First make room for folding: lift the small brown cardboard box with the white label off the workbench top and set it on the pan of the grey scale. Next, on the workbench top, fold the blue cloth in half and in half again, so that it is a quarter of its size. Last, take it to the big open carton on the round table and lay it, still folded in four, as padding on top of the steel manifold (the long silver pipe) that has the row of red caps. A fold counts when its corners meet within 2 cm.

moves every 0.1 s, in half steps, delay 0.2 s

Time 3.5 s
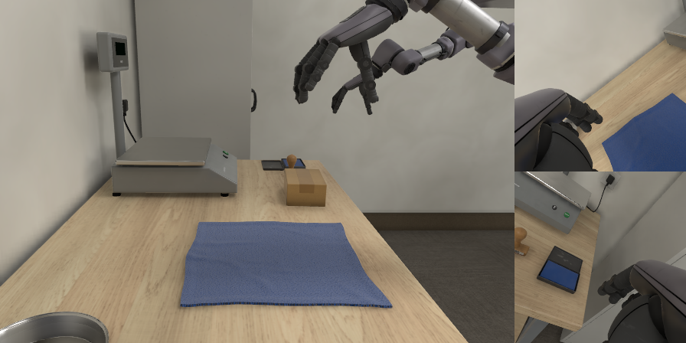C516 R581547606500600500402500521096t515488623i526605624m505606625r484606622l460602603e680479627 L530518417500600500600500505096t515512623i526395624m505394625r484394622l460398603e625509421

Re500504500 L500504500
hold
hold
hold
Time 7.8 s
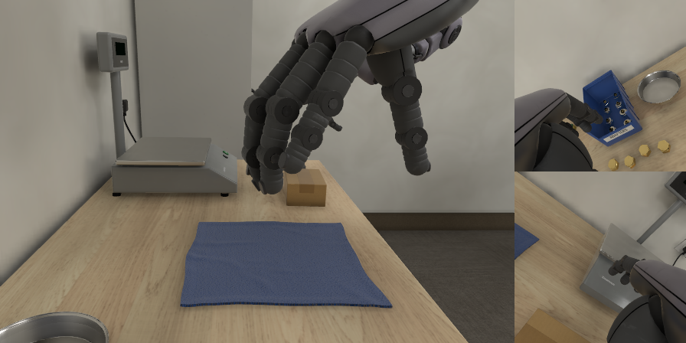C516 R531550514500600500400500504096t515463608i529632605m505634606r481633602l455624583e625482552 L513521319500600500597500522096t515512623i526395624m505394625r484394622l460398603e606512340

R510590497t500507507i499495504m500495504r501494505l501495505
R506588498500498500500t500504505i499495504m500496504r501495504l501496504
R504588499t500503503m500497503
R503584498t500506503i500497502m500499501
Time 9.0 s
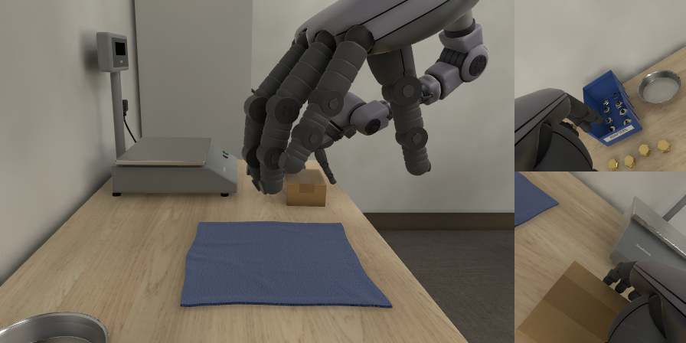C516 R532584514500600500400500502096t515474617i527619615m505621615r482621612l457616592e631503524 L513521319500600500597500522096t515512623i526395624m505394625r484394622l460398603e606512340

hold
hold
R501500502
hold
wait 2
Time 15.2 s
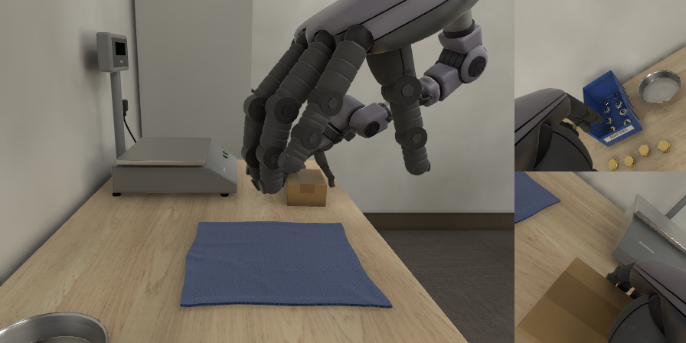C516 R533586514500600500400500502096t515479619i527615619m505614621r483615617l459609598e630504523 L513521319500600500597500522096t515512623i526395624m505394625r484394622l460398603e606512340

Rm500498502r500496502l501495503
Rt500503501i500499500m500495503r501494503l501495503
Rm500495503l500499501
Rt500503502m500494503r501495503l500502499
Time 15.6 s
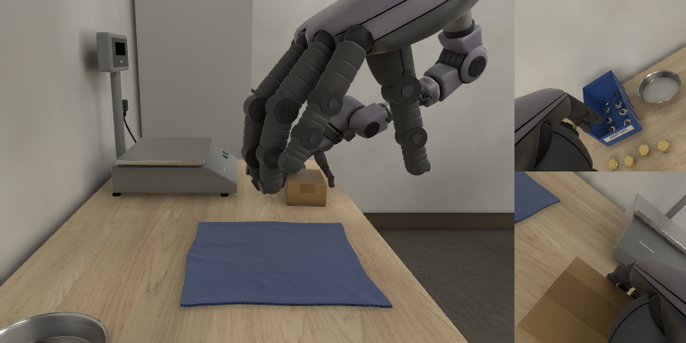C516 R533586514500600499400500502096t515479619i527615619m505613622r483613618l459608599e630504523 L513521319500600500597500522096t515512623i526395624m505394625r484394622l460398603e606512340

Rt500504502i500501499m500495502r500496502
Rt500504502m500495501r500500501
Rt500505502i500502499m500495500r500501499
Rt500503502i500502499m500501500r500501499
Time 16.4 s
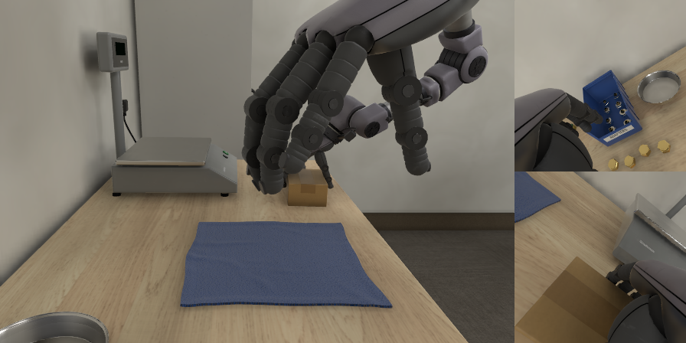C516 R533586514501600500400501502096t515484622i527616618m505607625r484609620l459609599e630504523 L513521319500600500597500522096t515512623i526395624m505394625r484394622l460398603e606512340

Ri499484504m500484501r500493502l501494504
Rt500533501i500488503m500482501r501491502l501493504
Ri500489503l501493504
Rt499532501i500489503l500493504
Rt498533501i500490503r500495501l500494504
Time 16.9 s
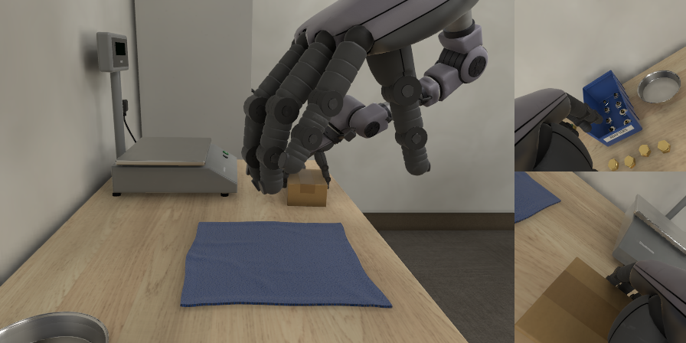C516 R533586514500600500400500501096t517495623i526606621m505604625r484605622l459606601e630504523 L513521319500600500597500522096t515512623i526395624m505394625r484394622l460398603e606512340

R503486500i500490503r500496501l500494503
R503448500i500490503l500495503
R496408501t497534501i501490503r500495501l500496502
R488390504500502500500i501489503r500494502l500496502
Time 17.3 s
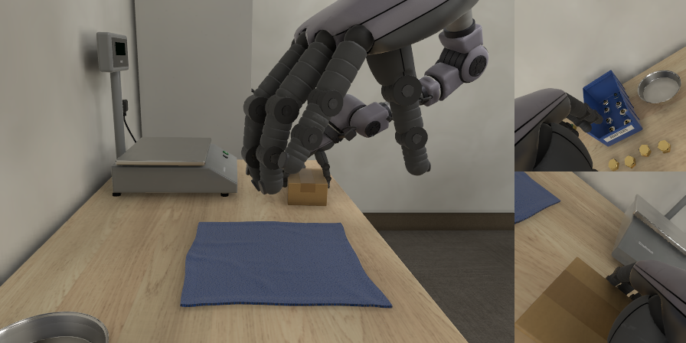C516 R533584514501600500400501502096t517494623i526607621m505604625r484605622l460605601e631504523 L513521319500600500597500522096t515512623i526395624m505394625r484394622l460398603e606512340

R478394507i501488503l500494504
R458404511500504500500t496533500i501487503r500492502l500494503
R437424520500506500500i501487503l500494503
R417442526500506500500i501487504l500495503
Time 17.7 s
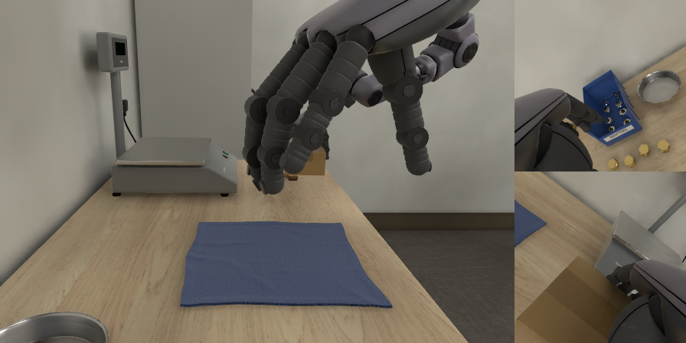C516 R530563515501600500400501503096t517494624i526609620m505606625r484606622l459606601e630494537 L513521319500600500597500522096t515512623i526395624m505394625r484394622l460398603e606512340

R406460531500506500500t495532500i501486504r501492502l499498501
R401472532500508500500i501486504l499498501
R400478530500508500500i501485504r501492502l500495503
R399484532501506502500i501485504l499498501
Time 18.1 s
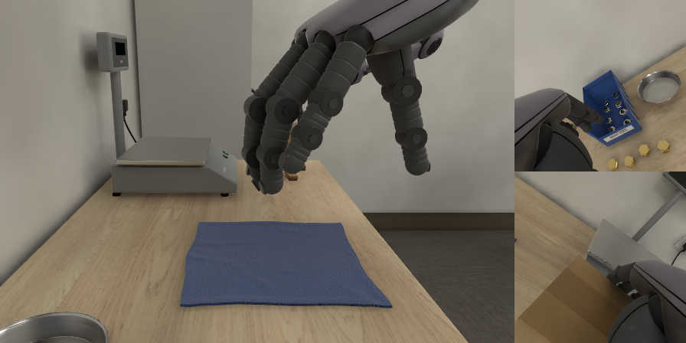C516 R513552520501600499400501508096t516496624i526610620m505607625r484607621l459607600e613488552 L513521319500600500597500522096t515512623i526395624m505394625r484394622l460398603e606512340

R397488533501506502500t496531500i501486504l499498501
R399492532501506502500i501486504l499497502
R399494532501504502500i501486504l499498501
R397496533501504502500i501486504l499498501
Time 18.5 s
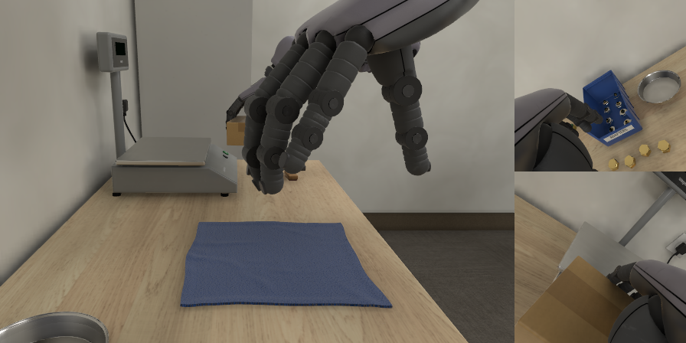C516 R493550527501600499401501513096t515496624i526610620m505607625r484608621l459608599e597494550 L513521319500600500597500522096t515512623i526395624m505394625r484394622l460398603e606512340

R397496533501504502500i501486504l500492505
R396496531501506502500i501486504l500492505
R397496533i501485504l500492505
R397496533501504502500i501485504m501480501l500493504
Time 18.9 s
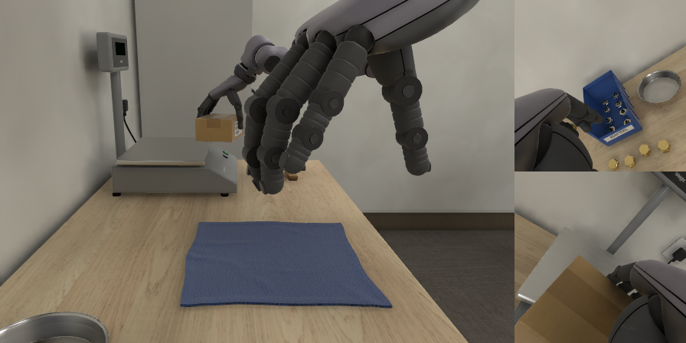C516 R472549534501600499401501516096t515496624i526610620m505607625r484608621l459607600e579502541 L513521319500600500597500522096t515512623i526395624m505394625r484394622l460398603e606512340

R397498533501506502500i501485504l500494504
R399500532t496530500i501486504l500493504
R405514530503504500500i501486504l500494504
R425540524i501485504l500494504
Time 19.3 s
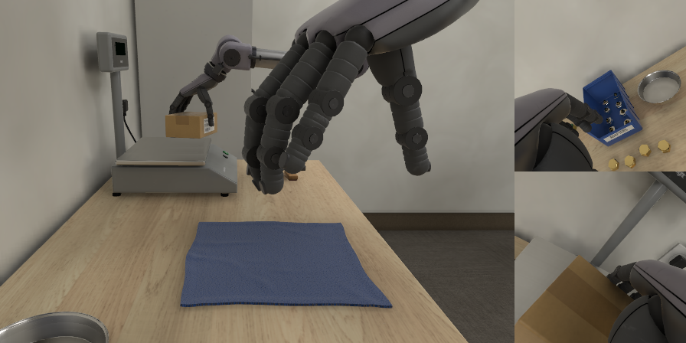C516 R451549541501600498402502519096t515496624i526609620m505607625r484608621l459607600e558503530 L513521319500600500597500522096t515512623i526395624m505394625r484394622l460398603e606512340

R451556512504502502500i501485504l499494503
R481538504i501485504l500494504
R494512502i501485504r501491502l500494504
Rt496530500i501485505m501479501l499494504
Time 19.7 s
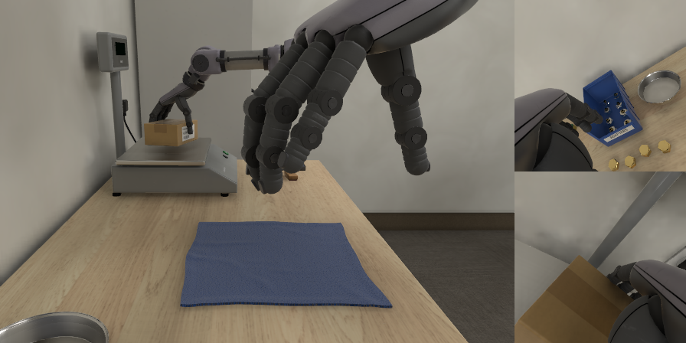C516 R437557545501600498402501521096t515496624i526609620m505607625r484607621l459607600e538496518 L513521319500600500597500522096t515512623i526395624m505394625r484394622l460398603e606512340

Ri501485505l499494504
R499502498i501485505l499494503
R499506498501500502500i501484504r501492502l499494503
R496508498i501483504l499494504
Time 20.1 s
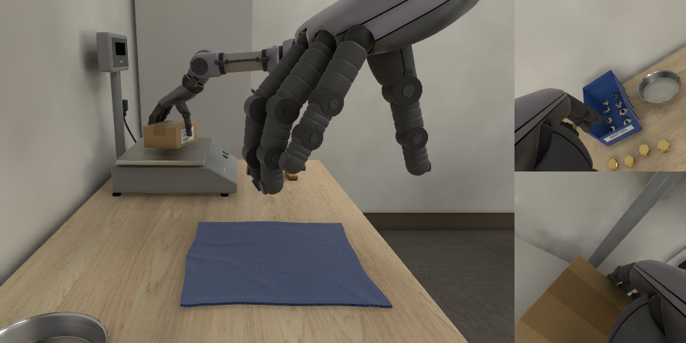C516 R437557545500600499402501521096t515496624i527610620m505607625r484607621l459607600e537496517 L513521319500600500597500522096t515512623i526395624m505394625r484394622l460398603e606512340

R499510498i501483504l499494503
R498508501i501485504l499494503
R501512502t496529500i502485504r501491502l499495503
R500498500i502485504l498498501
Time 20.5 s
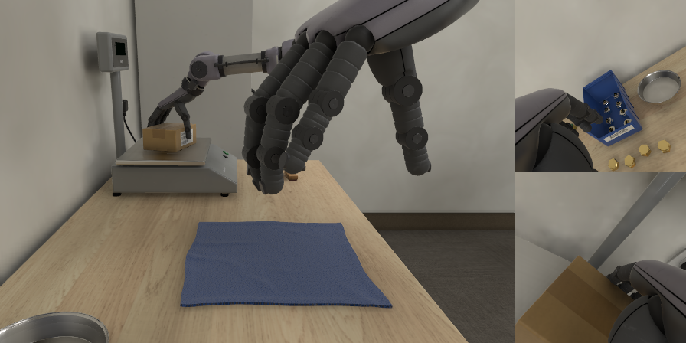C516 R437559545500600500402500521096t515496624i526609620m505607625r484607621l459607600e537495516 L513521319500600500597500522096t515512623i526395624m505394625r484394622l460398603e606512340

Ri502485504r501492502l498498501
Ri502485504l499494503
Ri502485505l498498501
Ri502485505l498498501
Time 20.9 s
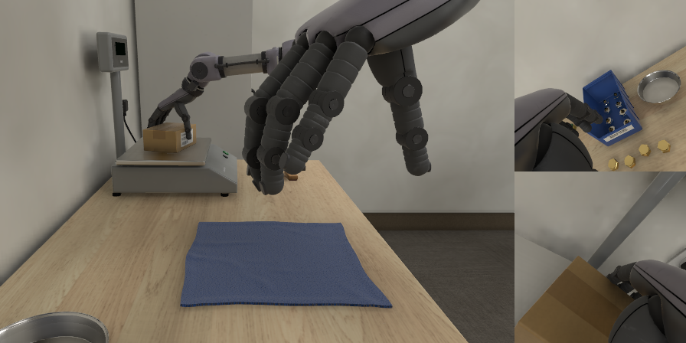C516 R437559544500600500402500521096t514496624i526609620m505607625r484608620l459608599e537496516 L513521319500600500597500522096t515512623i526395624m505394625r484394622l460398603e606512340

Ri502484505l498498501
Rt497523501i501487504m500483501r500493502l498498501
R501498502t499509501i501495502m500494501r500497501l499499500
Rt500499500i500499500m500501500r500501500l500501500
Ri500500499
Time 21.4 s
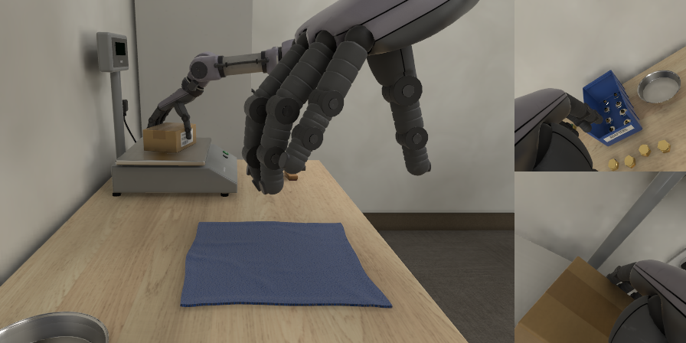C516 R437559545500600500402500521096t514496624i527611620m505607625r484608620l459608599e536495516 L513521319500600500597500522096t515512623i526395624m505394625r484394622l460398603e606512340

R498498501i500500499m500500499r500500499l500501500
Rt500501500m500500499r500500499l500501499
Rt500499500i500503498m500502498r500502498l499502498
Rt500496500i501508495m500506496r499507496l499505495
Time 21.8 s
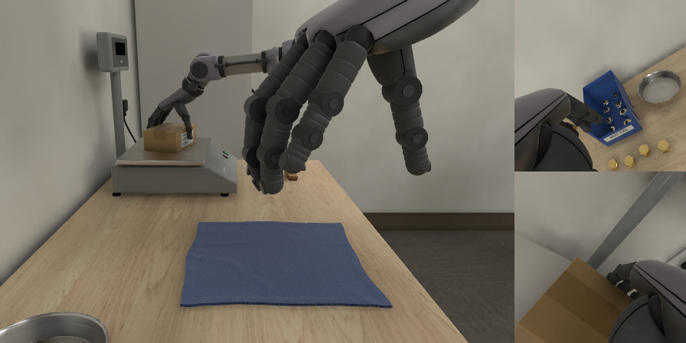C516 R437559545500600500402500521096t514493623i527612618m505609625r484609620l459610598e537496516 L513521319500600500597500522096t515512623i526395624m505394625r484394622l460398603e606512340

Rt500486496i502513492m500509495r499510494l498508494
Rt501480491i502514490m500509494r499510494l498510491
Rt501483491i501509494m500504497
Rt501494496r500502499l499503497
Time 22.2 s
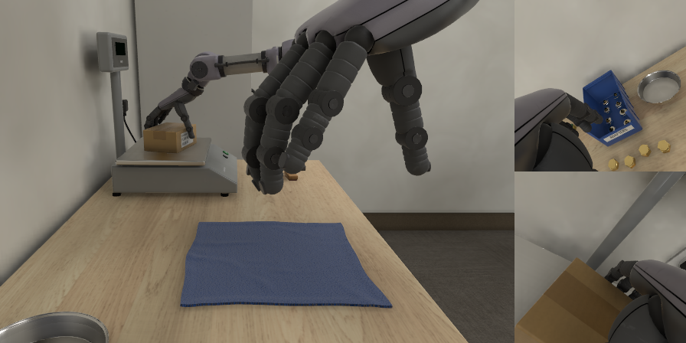C516 R437559545500600500402500521096t514484622i528622612m505616620r483618614l458614594e537495516 L513521319500600500597500522096t515512623i526395624m505394625r484394622l460398603e606512340

Rt500501500i500500501m500499501r500499501l500499501
Rt500504502i500498502r500498502
Ri500498502r500497502l501498502
Ri500498502r500497502l501498502
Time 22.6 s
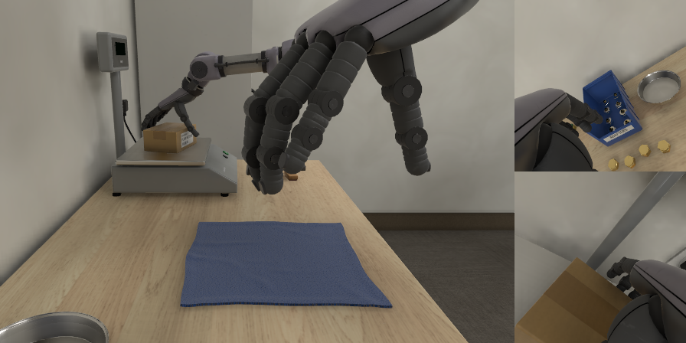C516 R437559545500600500402500521096t515474616i529628608m505618618r482621613l457618590e537495516 L513521319500600500597500522096t515512623i526395624m505394625r484394622l460398603e606512340

Ri500498502l501498502
Ri500497503l501498502
Ri500497503l501497502
Ri500497503l501497503
Ri500497502
Ri500497502l500499501
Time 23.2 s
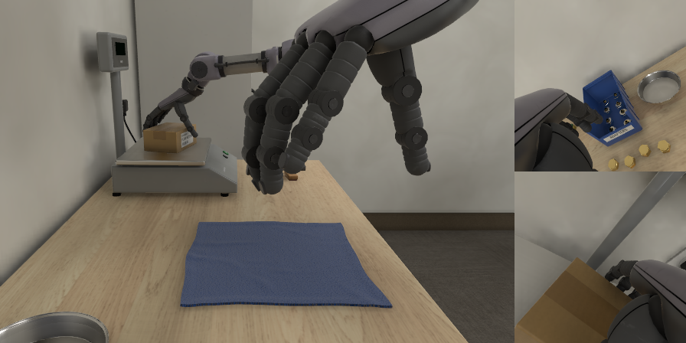C516 R437559545500600500402500521096t515476618i528624612m505618619r483618615l458614594e537495516 L513521319500600500597500522096t515512623i526395624m505394625r484394622l460398603e606512340

Ri500497502
Ri500497502
Ri500497502l500502498
Ri500497502
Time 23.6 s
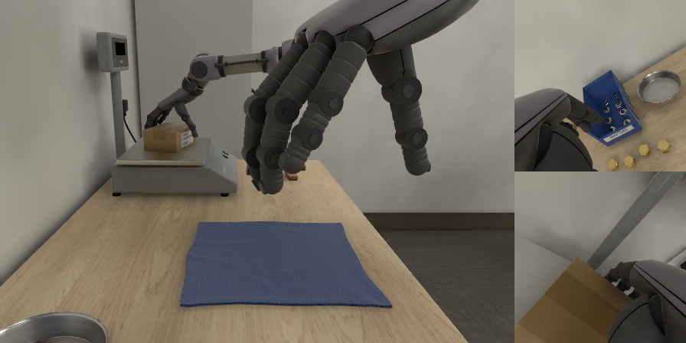C516 R437559545500600500402500521096t515476617i528621615m505618619r483618615l458611597e537495516 L513521319500600500597500522096t515512623i526395624m505394625r484394622l460398603e606512340

hold
Rl499503497
R499490498
R500478497
R499454498
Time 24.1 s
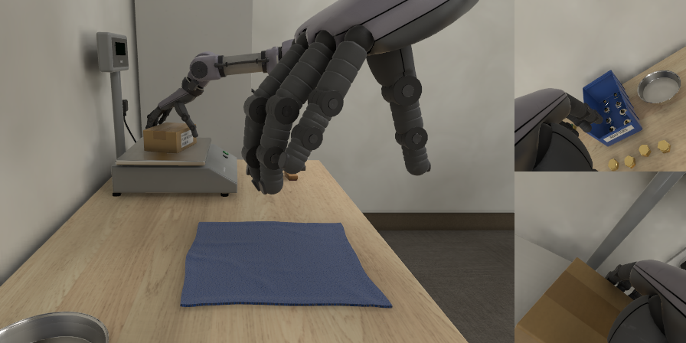C516 R437559545500600500402500521096t515476617i527617618m505618619r483618615l459610598e537495516 L513521319500600500597500522096t515512623i526395624m505394625r484394622l460398603e606512340

R500434500
R498418501
R500418500
R500444500
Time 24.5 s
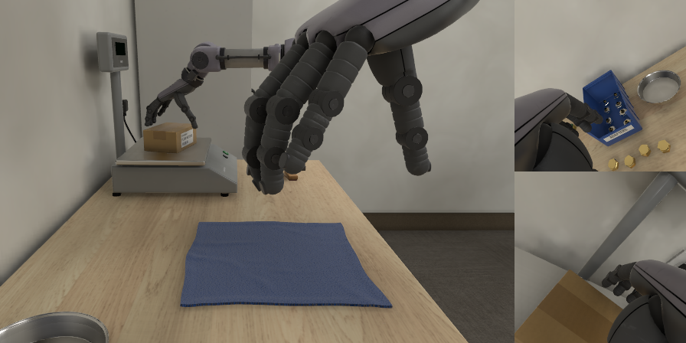C516 R437550544500600500402500521096t515476617i527617618m505618619r483618615l458610598e539496519 L513521319500600500597500522096t515512623i526395624m505394625r484394622l460398603e606512340

R500478500
hold
hold
hold
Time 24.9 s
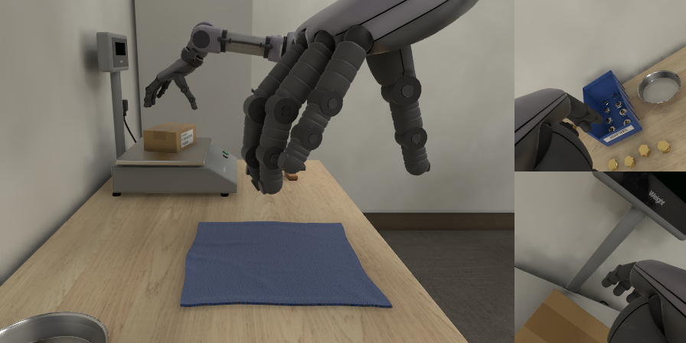C516 R437539545500600500402500521096t515476617i527617618m505618619r483618615l458610598e540495523 L513521319500600500597500522096t515512623i526395624m505394625r484394622l460398603e606512340

hold
R499500498
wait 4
Rt500502501i500497502m500498501r501493502
Rt500506503i499493504m500495503r504462502l504484508
Rt500510505i499488507m500491505r506431480l511448504
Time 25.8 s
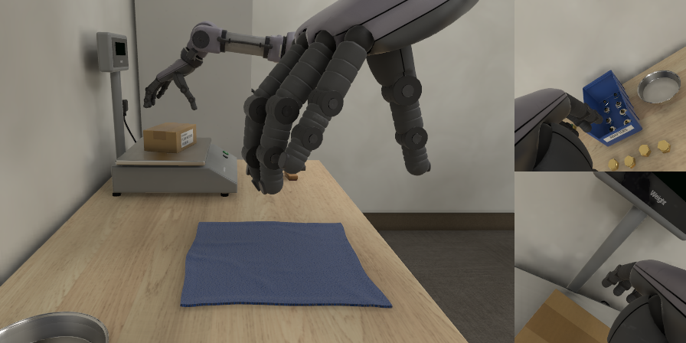C516 R436539544500600500402500521096t515476617i527617618m505618619r483617615l458610598e540495522 L513521319500600500597500522096t515512623i526395624m505394625r484394622l460398603e606512340

Rt500510505i499489506m500491506r505435455l514429477
Ri499495503m500493504r502463455l510448455
Rt500503501r500490471l503480459
Rl500498481
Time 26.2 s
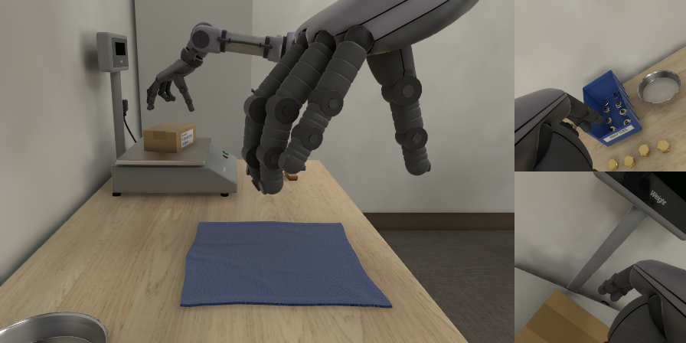C516 R436539544500600500402500521096t515486622i526605625m505609625r489544586l472545590e540495522 L513521319500600500597500522096t515512623i526395624m505394625r484394622l460398603e606512340

Rr500500495l500500494
Rr500500497
Rl500500499 Lr500504501
Lr502523499l503512505
Lr505557480l509542503
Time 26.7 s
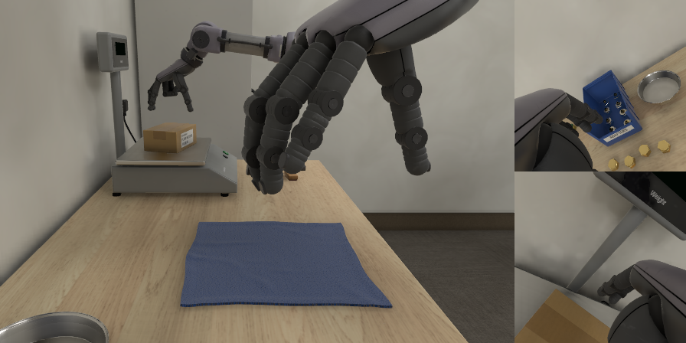C516 R437539544500600500402500521096t515488623i526604625m505606625r489540567l473537560e540495522 L513521319500600500597500522096t515512623i526395624m505394625r484394622l460398603e606512340

Lr504559455l513562480
Lr502538450l509548455
Ll504521456
Lr500502488
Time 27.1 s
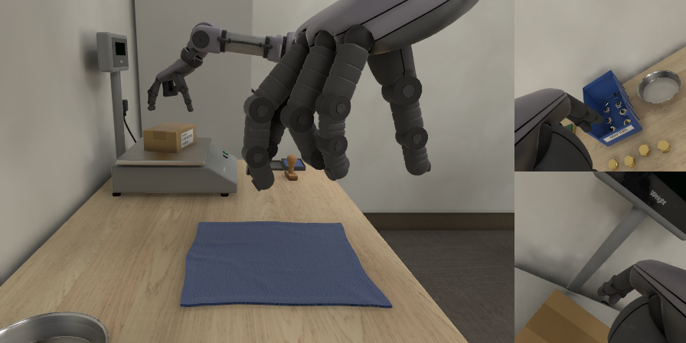C516 R436539544500600500402500521096t515488623i526604625m505606625r489540566l473537559e540495522 L513521319500600500597500522096t515512623i526395624m505394625r488449602l469441605e606512340

Lr500500494l500500493
R505500494t500507502i500498501m500498500 L502502503t500498501i500502501m500502500l500500497
R530502467494496499500t500511502i499494501m500494500 L509508518506498501500t500495501i499505501m500506500
R558504441489494498500t500513501i499491500m500491500 L517516532511496502500t500492501i499508501m500509500
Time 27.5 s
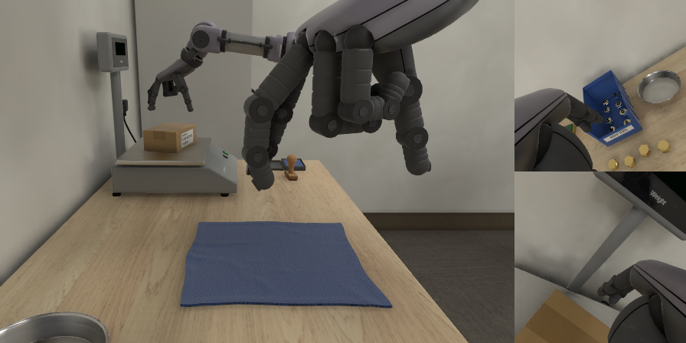C516 R436539544500600500402500521096t515488623i526604625m505606625r489540566l473537559e540495522 L513521319500600500597500522096t515512623i526395624m505394625r489461569l473462561e606512340

R574506429486492498500t500512500i499490500m500490500 L523522540515496504500t500490501i499510500m500510500
R573504427484492499500t499510500i499491500m500490500 L523522540515496504500t500489500i499510500m500510500
R573502427484492499500t499510500i499490500m500489500 L521522542515496504500t500489500i499510500m500511500
R575504426484492499500t500510500i499489500m500489500 L521522542514496502500t500489500i499510500m500511500
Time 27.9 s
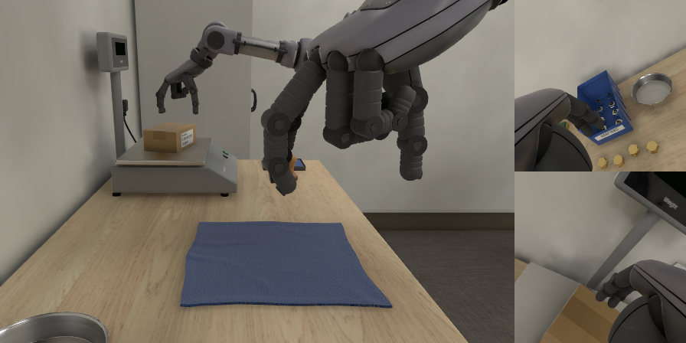C516 R446540534500600494402501518079t516502625i525594626m505597625r489540566l473537559e551501526 L516524325499600506597500524086t515504624i525404626m505403625r489460566l473462560e610514342

R573504425483490498500t500511500i499490500m500489500 L521522542516496501500t500489500i499510500m500511500
R573504425483490498500t500504500i499490500m500489500 L523520540514496502500t500489500i499511500m500511500
R573504425483492498500t500502500i500496500m500495500 L521520542515496504500t500499500i500501500m500501500
R575504423483492498500t500502500i500496500m500495500 L523522540515496504500t500489499i500505499m500506499r500500498l500500499
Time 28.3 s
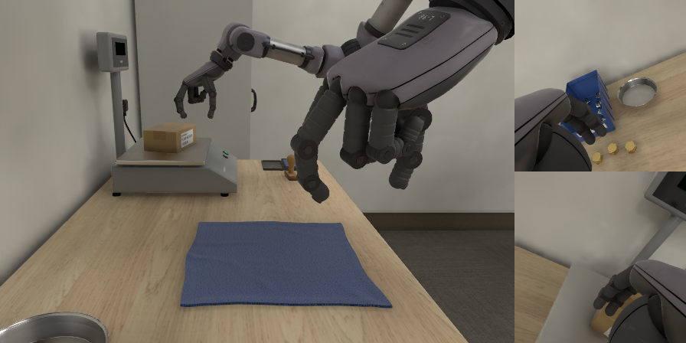C516 R461540519501599484401503512054t515514625i524582626m505584625r489540566l473537559e565505531 L520528333497599516596499527059t515490624i524417626m505416625r489460566l473462560e617516346

R573504425483492498500t500503500m500497500 L520522540515496504500t500501500i500502500m500502500r500500499l500501500
R573504425483492498500i500496499m500497499 L521522542514496502500t500497500i500505500m500505500r500500501l500501500
R573504425483492498500t501513498i499492499m500493498r500500498l500501498 L521522542514496502500t500494500i500503500m500503500r500500501l500500501
R572504426484490499500t500502500i500499500m500499500r500500501l500501500 L522522539514496502500t501479496i499509499m500509498r500500498l500499498
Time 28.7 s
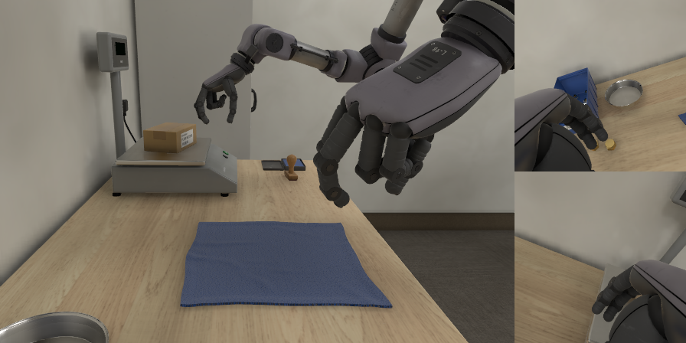C516 R476541503503597474400505506044t515517625i523575626m505576626r489540566l473537559e578509531 L524532342494596526595498530043t515481624i523423625m505423625r489460565l473462559e625517352

R573504425484490499500t500499500i500502500r500500501l500500501 L523522540517496502500t500499500i500501500m500501500r500500499l500499500
R573506425483492498500r500500501 L521522542517496502500i500498500r500500501
R573504425483492498500t500497500i500502500 L521522542515496504500m500496501
R572504426484492499500 L521522542514496502500r500500501
